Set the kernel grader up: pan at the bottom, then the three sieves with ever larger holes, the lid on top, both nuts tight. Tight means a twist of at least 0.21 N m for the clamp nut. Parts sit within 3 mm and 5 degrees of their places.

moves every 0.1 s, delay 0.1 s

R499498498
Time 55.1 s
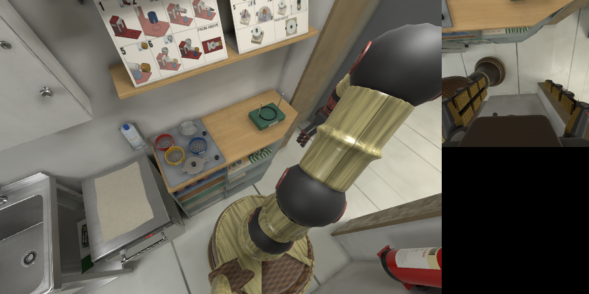C558 R609675369500600500589500545132e562538303

B502496500
B508486500
B516473500
B523462500
R504502505 B527454499
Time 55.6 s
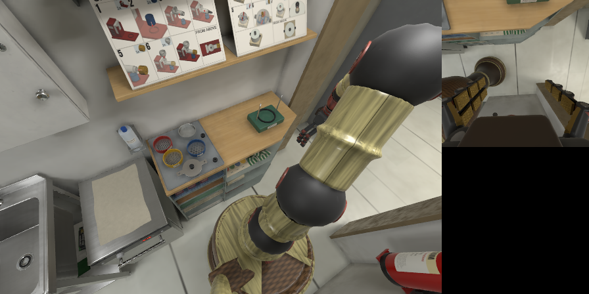C558 R610674370500600500589500545132e564538307

B529450499
B528451500
B525458500
B519468500
B511481500
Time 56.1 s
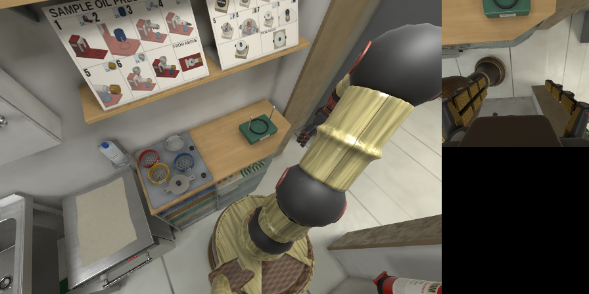C558 R608676368499600499589501545132e559539299

hold
hold
hold
hold
hold
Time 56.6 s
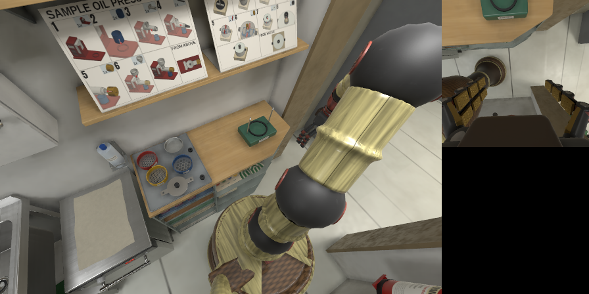C558 R609674369500600500589500545132e562538304

hold
hold
hold
R499498497
R500500498
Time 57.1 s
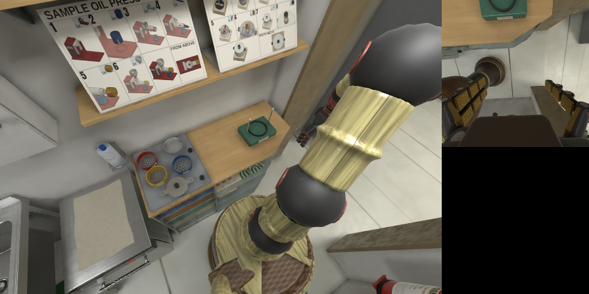C558 R609675369500600499589501545132e562538303

R500505499e502508503
R500511499e501514502
R499516499e501519502
R499518499e501521502
R499522498e502523503
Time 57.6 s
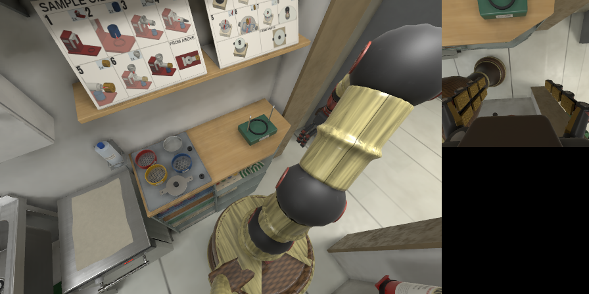C558 R609675369500600499589501545132e562539304

R499525498e503524504
R500522498e502523503
R500519499e501522502
R500518499e501522501
R499519498e501522502
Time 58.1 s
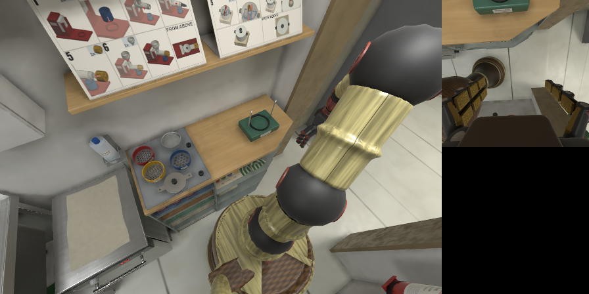C558 R609677369500600499589501545132e563539305

R499519498e501522502
R500519498e501522502
R500519499e501522502
R500520499e501522502
R499519499e501522502
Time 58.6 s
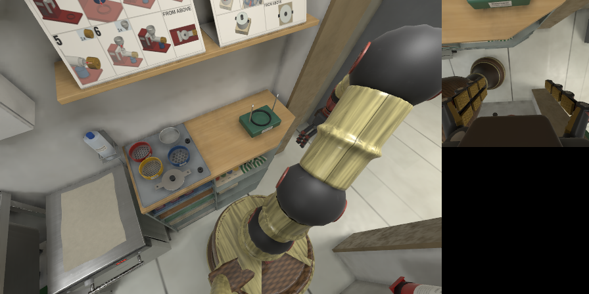C558 R609677369500600499589501545132e563539305

R499519498e501522502
R499518498e501521501
R500518498e501521501
R500518499e501521502
R500518499e501521502
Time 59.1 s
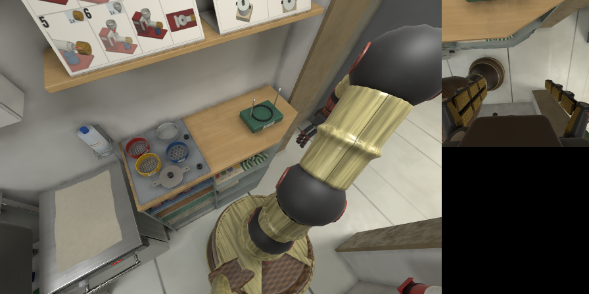C558 R609677369500600499589501545132e563539305

R499518499e501521502
R499518498e501521502
R499518498e501521502
R500518498e501521502
R500518499e501521502
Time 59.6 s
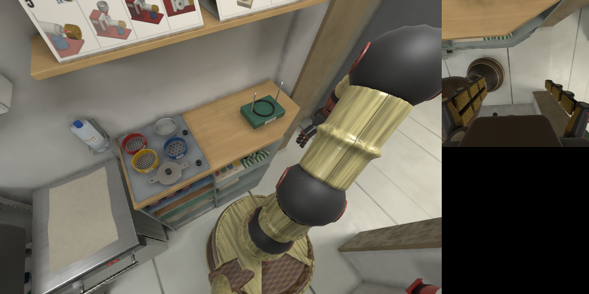C558 R609677369500600499589501545132e563539305

R500518499e501521502
R499516499e500520501
R499511498e499518499
R499505498e499512499
hold
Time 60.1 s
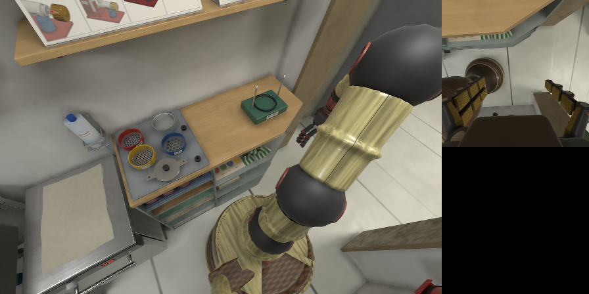C558 R609675369500600499589501545132e562538304

hold
hold
R500500499
hold
R496498499500500500460
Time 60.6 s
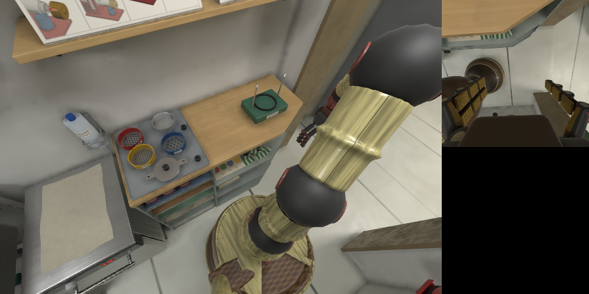C558 R609675369500600499589501545132e562539304

R485497501500500500460
R472497503500500500460
R458496505
R450495506
R446495507500501501460
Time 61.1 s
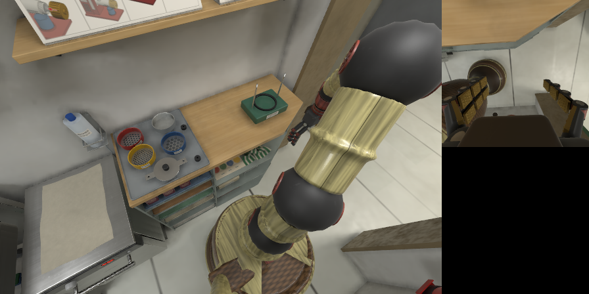C558 R593674372500600499589500545119e554536302

R446495507500503501460
R446495507501504501460
R445495507501505501460
R445495507500506501460
R445495508500507502460
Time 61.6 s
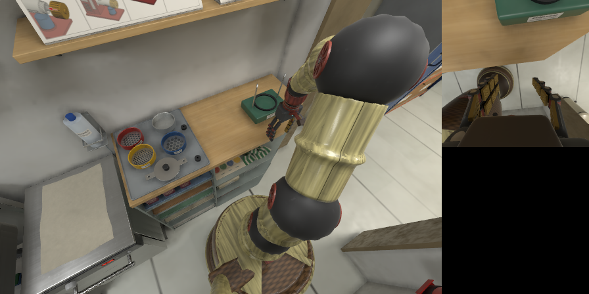C558 R565672377501600499593499537074e544534300

R445495508500508502460
R445495507501510501465
R445494507501512501500
R445494507500514502500
R445495508500515502500
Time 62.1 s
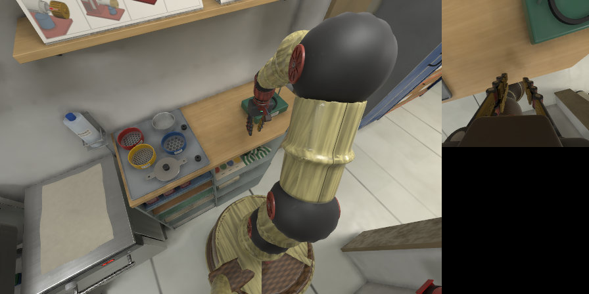C558 R536670381501600499598499518029e536534301

R445495508500516501500
R445495507501517501500
R445495508501517501500
R446495507500518502500
R445495508500518502500
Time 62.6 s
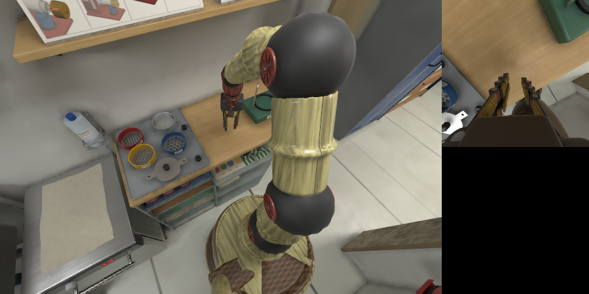C558 R508668386501600500599499488030e527535304

R446496508500518501500
R446496508500518501500
R446496508501518502500
R446496508501517502500
R446497508500516501500
